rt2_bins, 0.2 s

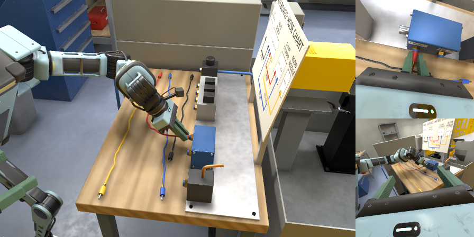R 471 -105 258, 22 97 -7, 97 -22 6, 110. L 652 333 58, 60 19 -78, 29 -96 0, 13. Base. Camera 920 -319 700, -32 71 -63, 91 41 1

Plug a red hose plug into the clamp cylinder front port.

0 128 128 128 128 128 128 0 128 128 128 128 128 128 174 128 128 128
